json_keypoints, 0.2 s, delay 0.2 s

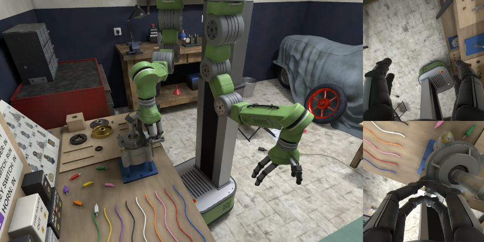R 436 220 165, 0 0 -100, 24 -97 0, 0, tips 19 -6 145, 18 8 145, -18 5 144, -18 -5 144. L 114 573 70, 0 0 -100, 85 -53 0, 126, tips 18 74 147, 18 -74 147, -18 -74 147, -18 74 147. Base. Camera 693 832 645, -47 -71 -52, -83 55 -1
{"right": {"points": [435.8, 219.9, 285.1, 433.7, 229.8, 165.1, 438.4, 210.3, 165.0], "thumb": [18.9, -5.5, 144.5], "index": [18.4, 8.3, 145.4], "middle": [-18.4, 4.6, 143.9], "ring": [-18.4, -4.6, 143.7]}, "left": {"points": [113.7, 572.3, 190.2, 176.1, 534.3, 70.3, 51.8, 611.1, 70.2], "thumb": [18.4, 74.0, 146.6], "index": [18.4, -74.1, 146.5], "middle": [-18.4, -74.1, 146.5], "ring": [-18.4, 74.1, 146.5]}, "base": [0.0, 0.0, 0.000]}

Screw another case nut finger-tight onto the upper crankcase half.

{"right": {"points": [436.1, 229.3, 281.6, 439.4, 239.2, 161.6, 432.5, 220.4, 161.6], "thumb": [18.9, -2.6, 143.7], "index": [18.4, 0.4, 142.5], "middle": [-18.4, 0.5, 142.7], "ring": [-18.4, -0.5, 142.6]}, "left": {"points": [113.8, 572.6, 190.0, 176.3, 534.4, 70.1, 52.0, 611.2, 69.9]}, "base": [0.0, -0.1, 0.000]}
